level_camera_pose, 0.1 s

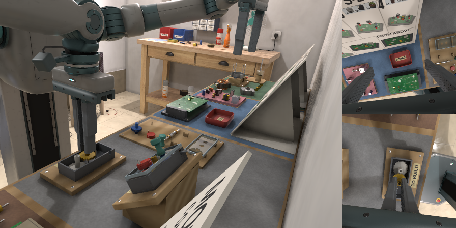R -165 278 465, 0 100 0, -85 0 52, 10. L 243 81 782, 0 100 0, -57 0 -82, 128. Camera 342, 3 38 93, 100 -8 0
R459570366500600500415500552010 L561520445500600500443500418128

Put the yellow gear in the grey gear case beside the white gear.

R459573366500600500415500552000
